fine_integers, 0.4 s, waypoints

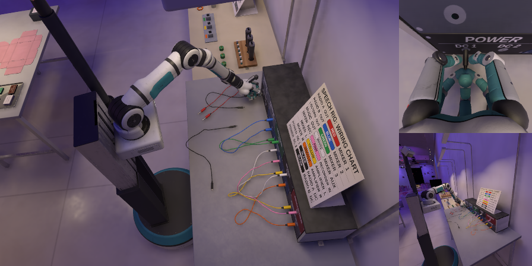R 740 255 892, 65 -12 -75, -71 -47 -53, 20, tips 0 -24 147, 23 -8 147, -1 9 142, 12 -17 93, -9 2 142. Base. Camera 300 -763 2225, 3 54 -84, 96 -24 -13
73971,25492,89178,-23009,14518,-9524,2039,0,-2438,14684,2291,-787,14661,-53,905,14162,1237,-1716,9295,-928,162,14207,0,0,0

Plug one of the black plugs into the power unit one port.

73676,25370,89249,-22906,14471,-9644,1785,0,-2468,14681,2274,-784,14657,-335,-424,13437,1190,-1671,9302,355,55,13525,41,-5,-13
